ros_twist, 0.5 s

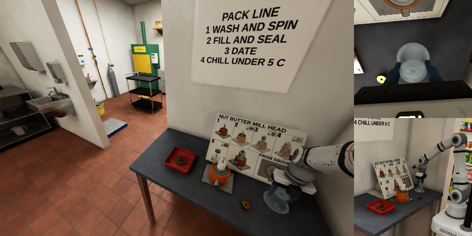R 440 -71 72, 0 0 -100, 0 -100 0, 54. Base. Camera 4 192 609, 76 40 -51, 47 -89 0

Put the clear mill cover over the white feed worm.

twist: {linear: {x: 0.007, y: 0.051, z: 0.147}, angular: {x: 0.00, y: 0.00, z: 0.00}}
gripper: {position: 0.048}
cmd_vel: {linear: {x: 0.000, y: 0.000}, angular: {z: 0.000}}
